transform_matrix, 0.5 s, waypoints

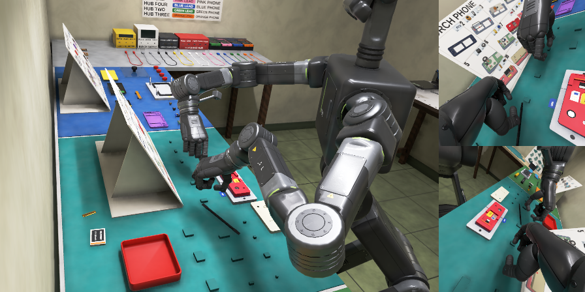R 431 15 60, -3 -2 -100, -49 87 0, 15, tips 17 26 107, 17 68 108, 6 43 74, -10 40 66, -21 39 59. L 367 180 62, -1 -9 -100, -99 14 0, 6, tips 18 -32 107, 18 -63 107, 6 -43 74, -10 -40 66, -21 -39 60. Base. Camera 306 993 634, 6 -88 -47, -99 -13 12
right matrix: -0.869 -0.494 -0.032 0.431 -0.494 0.869 -0.019 0.015 0.037 -0.001 -0.999 0.060; gripper: 0.015; thumb: 0.017 0.026 0.107; index: 0.017 0.068 0.108; middle: 0.006 0.043 0.074; ring: -0.010 0.040 0.066; little: -0.021 0.039 0.059
left matrix: -0.136 -0.991 -0.010 0.367 -0.987 0.136 -0.087 0.180 0.088 -0.002 -0.996 0.062; gripper: 0.006; thumb: 0.018 -0.032 0.107; index: 0.018 -0.063 0.107; middle: 0.006 -0.043 0.074; ring: -0.010 -0.040 0.066; little: -0.021 -0.039 0.060
base: 0.000 0.000 0.000

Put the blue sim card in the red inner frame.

right matrix: -0.845 -0.505 -0.175 0.345 -0.491 0.863 -0.118 0.093 0.211 -0.014 -0.977 0.029; thumb: 0.017 0.025 0.107
left matrix: -0.686 -0.728 0.000 0.344 -0.728 0.686 -0.002 0.307 0.001 -0.001 -1.000 0.084; thumb: 0.018 -0.031 0.107
base: 0.000 0.000 0.001
